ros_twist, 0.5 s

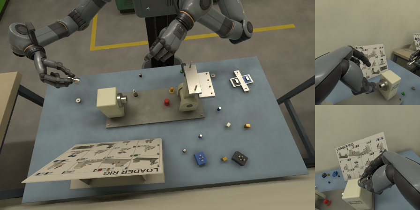R 485 -410 262, 19 82 -55, 97 -24 -2, 6, tips 17 34 123, 24 55 124, 6 57 124, -14 43 56. L 465 -81 322, 4 -71 -70, -95 20 -25, 29, tips 17 -15 123, 26 -77 125, 6 -44 75, -13 -40 67. Base. Camera 852 -72 752, -40 -1 -92, 9 99 -5

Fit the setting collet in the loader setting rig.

right_twist: {linear: {x: -0.017, y: 0.145, z: 0.035}, angular: {x: 0.56, y: -0.12, z: 0.24}}
right_gripper: {position: 0.000}
right_thumb: {thumb_x: 0.000, thumb_y: 0.000, thumb_z: 0.000}
right_index: {index_x: 0.000, index_y: 0.000, index_z: 0.000}
right_middle: {middle_x: 0.000, middle_y: 0.000, middle_z: 0.000}
right_ring: {ring_x: 0.000, ring_y: 0.000, ring_z: 0.000}
left_twist: {linear: {x: -0.003, y: -0.082, z: -0.031}, angular: {x: -0.19, y: -0.04, z: 0.36}}
left_gripper: {position: 0.029}
left_thumb: {thumb_x: 0.000, thumb_y: 0.000, thumb_z: 0.000}
left_index: {index_x: 0.000, index_y: 0.000, index_z: 0.000}
left_middle: {middle_x: 0.000, middle_y: 0.000, middle_z: 0.000}
left_ring: {ring_x: 0.000, ring_y: 0.000, ring_z: 0.000}
cmd_vel: {linear: {x: 0.000, y: 0.000}, angular: {z: 0.000}}
